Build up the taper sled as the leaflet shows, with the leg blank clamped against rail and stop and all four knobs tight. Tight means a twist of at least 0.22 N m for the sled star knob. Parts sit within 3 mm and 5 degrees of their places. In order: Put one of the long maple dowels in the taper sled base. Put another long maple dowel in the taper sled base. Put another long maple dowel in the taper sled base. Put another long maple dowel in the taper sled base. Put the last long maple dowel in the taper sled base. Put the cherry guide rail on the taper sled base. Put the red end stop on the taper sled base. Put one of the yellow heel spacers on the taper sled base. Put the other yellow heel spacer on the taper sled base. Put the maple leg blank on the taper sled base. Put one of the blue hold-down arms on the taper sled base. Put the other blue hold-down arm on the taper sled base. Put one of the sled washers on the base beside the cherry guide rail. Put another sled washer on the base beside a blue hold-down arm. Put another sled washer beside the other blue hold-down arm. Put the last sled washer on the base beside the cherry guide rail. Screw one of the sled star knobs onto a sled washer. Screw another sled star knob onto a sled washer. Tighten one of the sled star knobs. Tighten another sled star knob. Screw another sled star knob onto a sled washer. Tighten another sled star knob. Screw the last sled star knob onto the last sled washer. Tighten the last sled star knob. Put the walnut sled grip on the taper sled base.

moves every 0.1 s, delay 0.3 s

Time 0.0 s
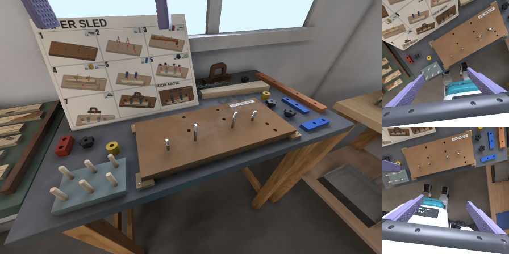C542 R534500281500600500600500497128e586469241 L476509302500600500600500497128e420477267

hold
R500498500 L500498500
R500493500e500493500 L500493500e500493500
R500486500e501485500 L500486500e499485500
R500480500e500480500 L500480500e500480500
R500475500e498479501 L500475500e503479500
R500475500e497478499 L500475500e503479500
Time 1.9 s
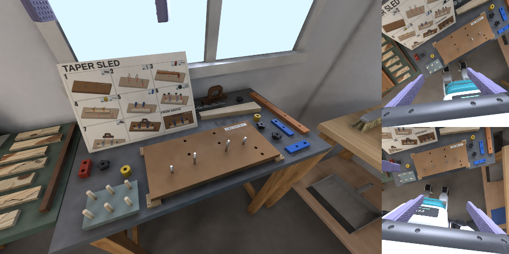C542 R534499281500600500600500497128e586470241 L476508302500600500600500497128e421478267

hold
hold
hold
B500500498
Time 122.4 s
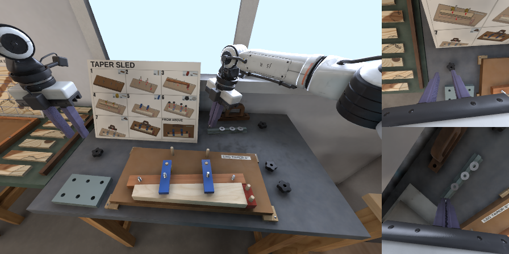C542 R523602362486599501553509415002e574530298 L410587332500600500600500502035e376521265

R505501495506500502500e525489493
R510501490511501504500e545487487
R514501485514501505500e554488480
R515501482516501506500
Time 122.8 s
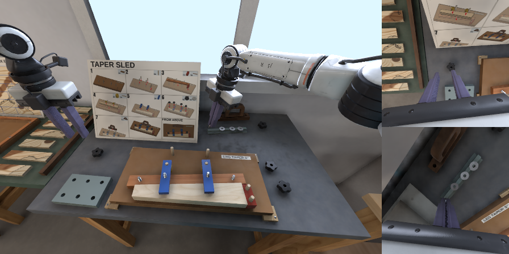C542 R523602361486599503553511416002e574530298 L410587332500600500600500502035e377521265

R515501480518501507500
R516502479518501507500
R513506480515501506500
R507512487510500504500
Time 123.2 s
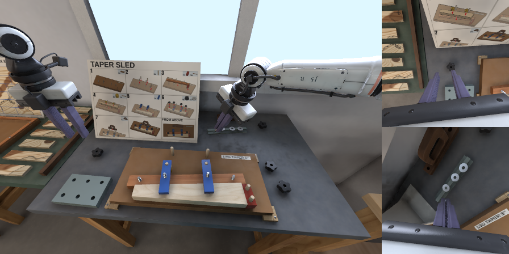C542 R529602355478594527549535420002e596524290 L410587332500600500600500502035e376521265

R503516494505500502500
R501513498
R500508499500500500514
R500503499500500500511
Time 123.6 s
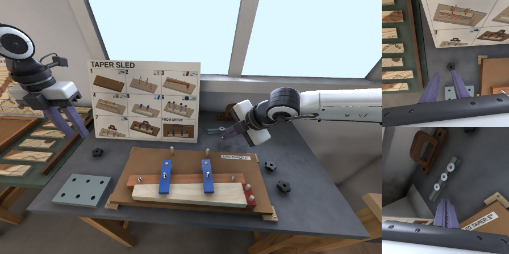C542 R534606348471584546545554429002e613525279 L410587332500600500600500502035e376521265

hold
hold
R501499500
R502496498
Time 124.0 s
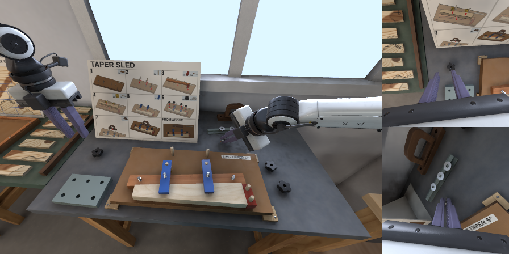C542 R534609348471584546544555429015e614527279 L410587332500600500600500502035e376521265

R502493496
R503491495
R503491496
R502492496
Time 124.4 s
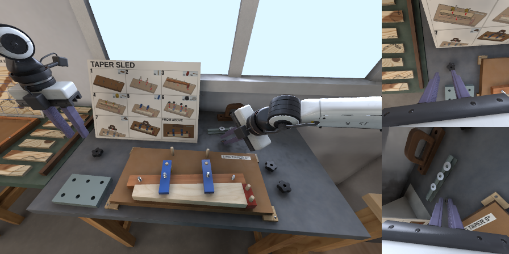C542 R535608347471584546544555429013e614527278 L410587332500600500600500502035e376521265

R502494496
hold
hold
R500500500
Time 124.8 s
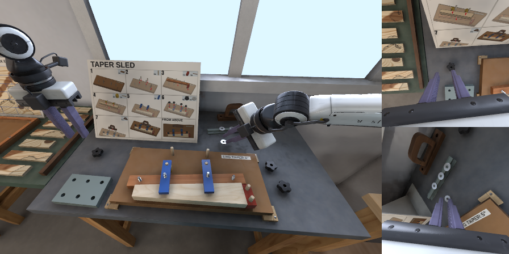C542 R536604345471584546544555429013e616526276 L410587332500600500600500502035e376521265

hold
R500500501499496497525
R499500502496488490500
R498501503493482484500
R497501503492479483500
R498500502492478484500
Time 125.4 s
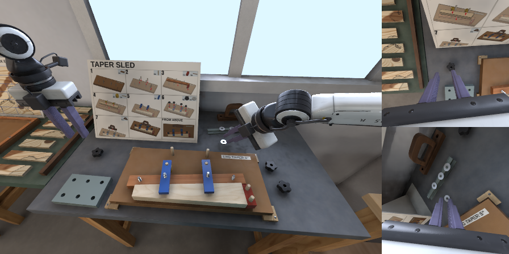C542 R536604345471585545547553430013e616525276 L410587332500600500600500502035e376521265

R499501502491477485500
R498502502490477486500
R498503503489476488500
R499505502489477489500
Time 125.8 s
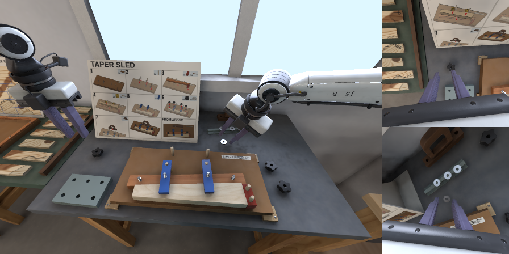C542 R535604346482594528577531444038e605521284 L410587332500600500600500502035e376521265

R499510502490480491500
R499512502493484494500
R499507501497492497500
hold
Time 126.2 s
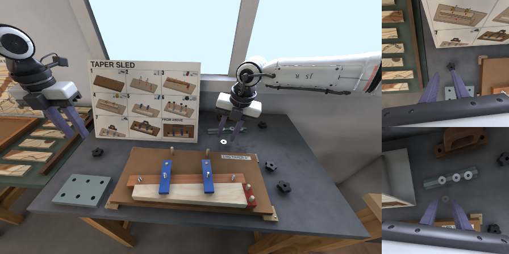C542 R535605347494600507596507472038e592523292 L410587332500600500600500502035e376521265

hold
R501500500500500500500
hold
hold
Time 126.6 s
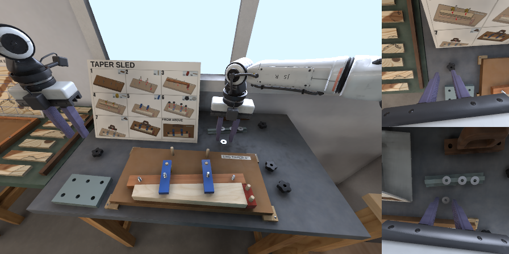C542 R534608348500600500599500486038e585525295 L410587332500600500600500502035e376521265

R500508500
R500515501500500500462
R500512501
hold
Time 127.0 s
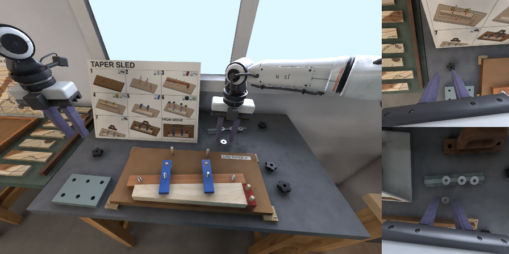C542 R534608348500600500599500486038e586525295 L410587332500600500600500502035e376521265

hold
hold
hold
R500499500e498495500
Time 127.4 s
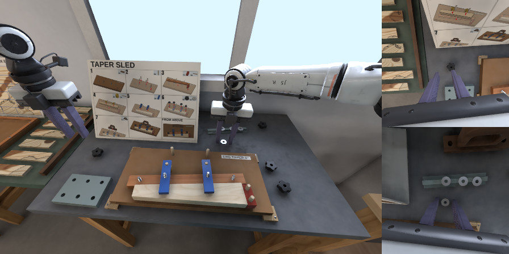C542 R534612348500600500599500486034e585528295 L410587332500600500600500502035e376521265

R500489500e499489498
R500479500e501488497
R500484499e501495499
Re500499500
